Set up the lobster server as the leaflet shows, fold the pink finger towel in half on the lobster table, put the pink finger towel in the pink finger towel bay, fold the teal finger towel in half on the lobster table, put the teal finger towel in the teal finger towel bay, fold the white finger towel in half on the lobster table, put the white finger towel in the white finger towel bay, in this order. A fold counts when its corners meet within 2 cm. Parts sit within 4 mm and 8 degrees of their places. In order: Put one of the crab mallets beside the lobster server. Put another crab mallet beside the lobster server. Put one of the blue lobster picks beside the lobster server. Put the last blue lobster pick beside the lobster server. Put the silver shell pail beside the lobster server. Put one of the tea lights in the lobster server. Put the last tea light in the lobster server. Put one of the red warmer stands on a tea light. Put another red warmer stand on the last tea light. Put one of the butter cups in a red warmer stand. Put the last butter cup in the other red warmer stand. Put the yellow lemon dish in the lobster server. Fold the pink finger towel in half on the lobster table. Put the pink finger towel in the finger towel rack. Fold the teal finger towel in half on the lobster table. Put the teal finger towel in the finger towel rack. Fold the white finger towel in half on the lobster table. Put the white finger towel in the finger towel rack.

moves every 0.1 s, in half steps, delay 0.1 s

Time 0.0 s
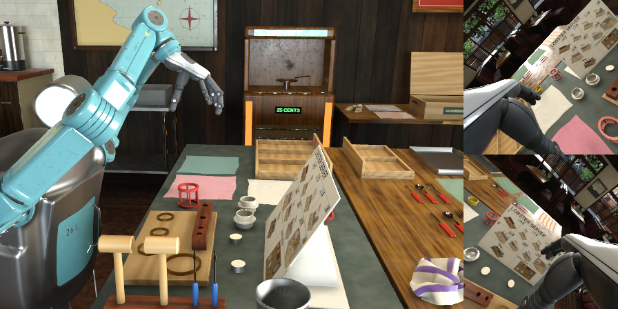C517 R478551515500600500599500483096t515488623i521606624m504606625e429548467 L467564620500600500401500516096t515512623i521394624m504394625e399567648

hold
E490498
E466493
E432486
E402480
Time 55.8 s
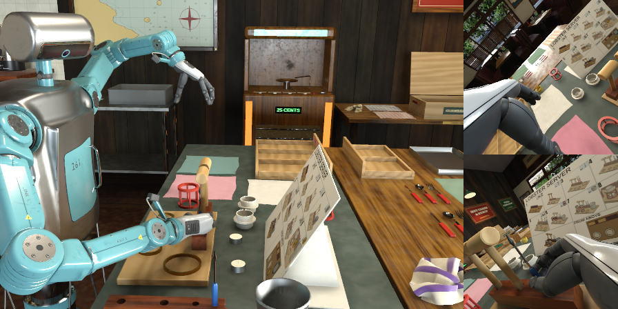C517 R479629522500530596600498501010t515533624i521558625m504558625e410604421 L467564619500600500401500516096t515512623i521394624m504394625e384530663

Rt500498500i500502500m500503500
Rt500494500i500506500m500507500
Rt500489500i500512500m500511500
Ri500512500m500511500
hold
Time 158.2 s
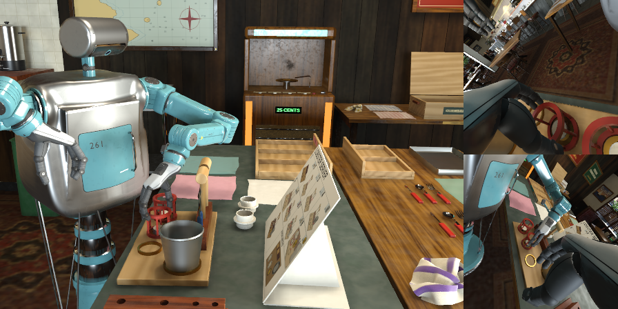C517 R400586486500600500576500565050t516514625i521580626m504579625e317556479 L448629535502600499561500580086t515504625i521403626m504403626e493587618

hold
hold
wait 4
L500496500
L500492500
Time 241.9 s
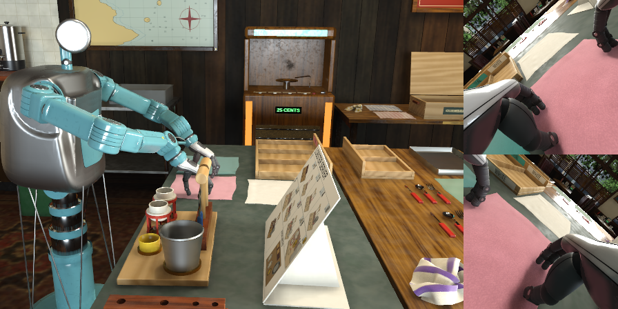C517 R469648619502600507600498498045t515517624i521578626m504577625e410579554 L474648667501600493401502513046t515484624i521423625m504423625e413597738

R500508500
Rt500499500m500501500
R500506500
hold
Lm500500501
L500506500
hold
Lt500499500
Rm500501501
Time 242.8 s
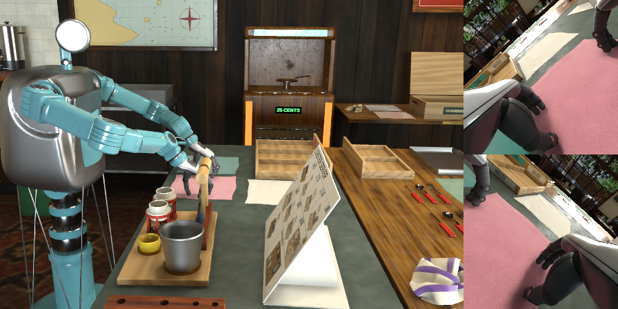C517 R469648619502600507600498498045t515516624i521578626m504577625e410579554 L474648667501600493401502512047t515484624i521423625m504423625e413597738

Lm500499500
Rt500502500i500496500m500498501 Lt500497500i500503500m500503500
R500506500499500502500t500505500i500494500m500495500 Lt500495500i500505500m500505500
Ri500494500m500495500
Rt500505500i500494500m500494500 Lt500495500i500505500m500506500
Rt500504500i500494500m500499500 Lt500495500i500505500m500500499
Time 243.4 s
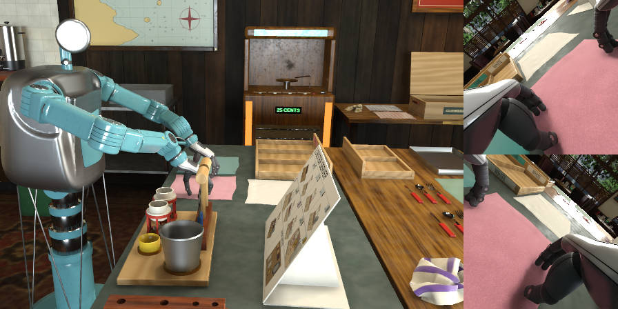C517 R470648619502600507600498498038t515520624i521572626m504575625e410579554 L474648667501600493401502513042t515482624i521427625m504425626e413597738

Rt500504500i500493500 Li500505500
Rt500504500i500493500 Lt500495500i500505500m500499500
R498508501t500505500i500493500 Lt500495500i500505500
Rt500505500i500493500m500499500 Lt501495500i500505500
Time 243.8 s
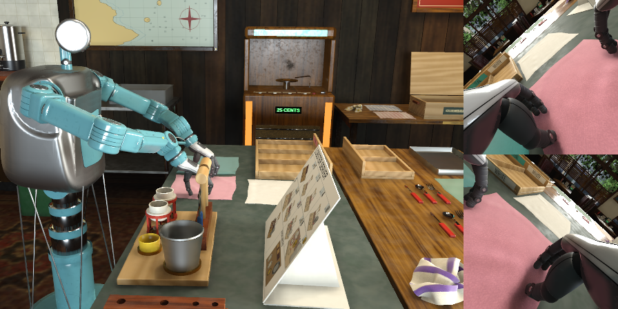C517 R469648619502600507600498498032t515523625i521563626m504576626e410579554 L474648667501600493401502513036t515479625i521434625m504424625e413597738

Rt500506500i500493500 Lt501494500i500505500
R500508500t500507500i500493500 Lt501497500i500505500
Rt500503499i500493499 Lt500498500i500505500
Ri500492499m500499500 Li500505500
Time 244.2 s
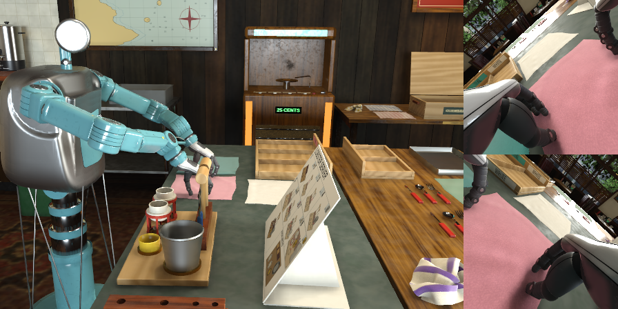C517 R469648619501600507600499498026t515524625i521555626m504577626e410579554 L473648667501600493401502513032t515479625i521440625m504424625e413597738

R501506498i500494499 Li500505500
Li500505500
R500506500t501506499i499499499m500498500 L502506501i500506500
Rt501510498i499497498m500497499 Li500506500
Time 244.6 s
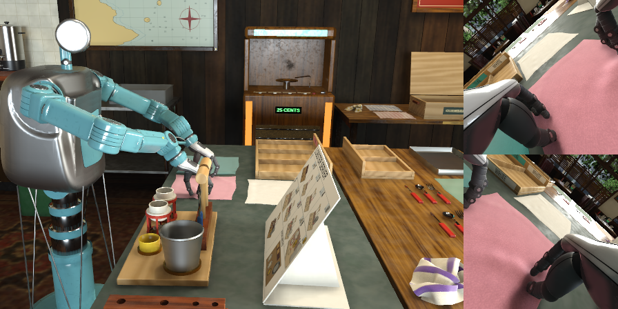C517 R469648619502600507600499498021t515526624i521548625m504576625e410579554 L474648667501600493401502513029t515479625i521446626m504424625e413597738

Rt501510498i499497498m500496499 Li500506499
R500508500t500508498i500499499m500495499 Lt501493499i500503499m500502500
Lt501488498i500504498m500503499
Lt501485497i499504498m500504499
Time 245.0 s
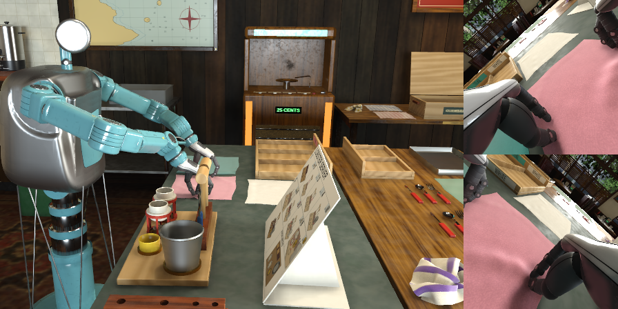C517 R470649619502600507600498498011t515533623i520543623m504574624e410579554 L474648667501600493401502513025t515478625i521453625m504425625e413597738

Rt501506499i500499500 Li500503499m500505499
Rm500496500 Lt501491498
Lm500504500
R496508499m500496500 L498506501i500501499
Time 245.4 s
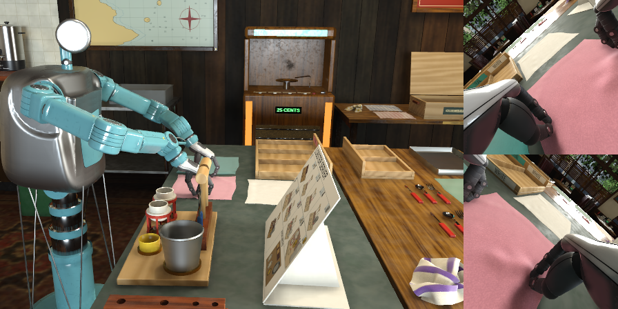C517 R470649619502600507600498498009t515535623i521545624m504574624e410579554 L474648667501600493401502513010t515467623i521456623m504428625e413597738

Rt501505499 Lt501495499i499503499m500504500
hold
Rm500495500
hold
R500500500500500500500i500496498 L500500500500500500500t500502501i501498501m500499500
Lt500499501
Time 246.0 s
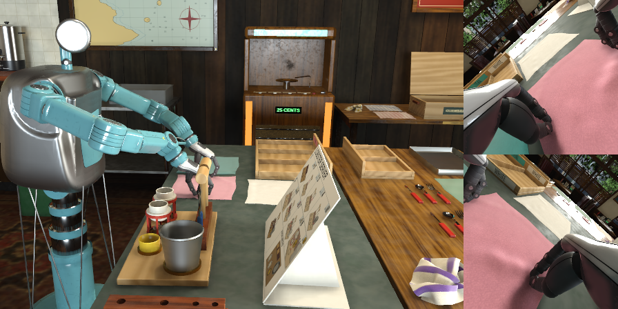C517 R470648619502600507600498498008t515535623i521546624m504573625e410579554 L474648667502600493401503513009t515466623i520455624m504429625e413597738

Lt500498501
Lt500497500
Lt500496500
Rt501505499 Lt500495500
Lt500499500i500497501m500505501
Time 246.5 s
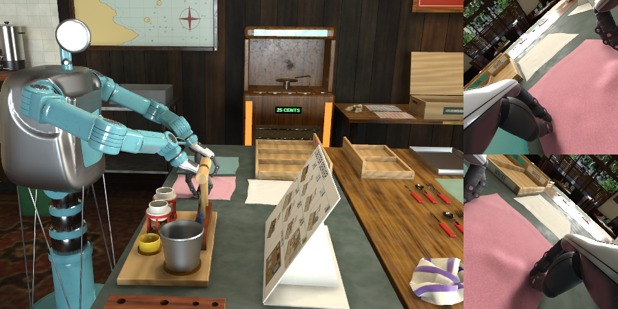C517 R470648619502600507600498498006t515536623i521545624m504570625e410579554 L474648667502600493401503513010t515465625i521453625m504428625e413597738

R500500500498500501500t500499500i500503501m500502500 L502500501502500501500t500509499i501480502m500506500
R500496500495500503500t500483502i502522505m500512501 L501498502506500500500t500517499i501481501m501500500
R502494501493500502500t500468502i502541503m500521501 L501496502508500500500t500520499i499478500m501490499
R501492502493500502500t500468501i500536501m500520500 L502494501508500500500t500518500i499478499m500485500
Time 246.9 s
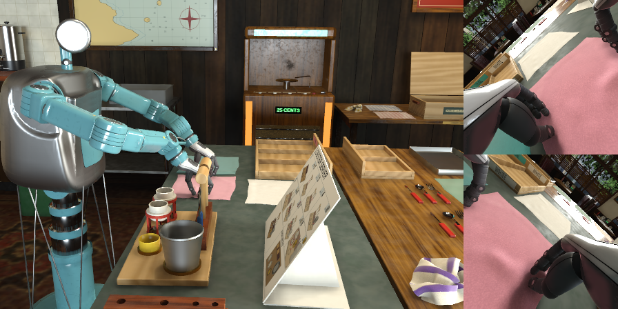C517 R470648619501600504600499498037t515521625i523566628m504581626e411579555 L474648668502600496401502513033t515479624i522434626m504428625e414596738

R499492502493502504500t500479499i498522498 L502494501508500500500t500516500i499478499m500483500
R500492500493502504500i498513498 L500494500508500502500t500516500i500480499m500484500
R500494500493500502500 L499496502t500511500
Ri500505499 Li500494500
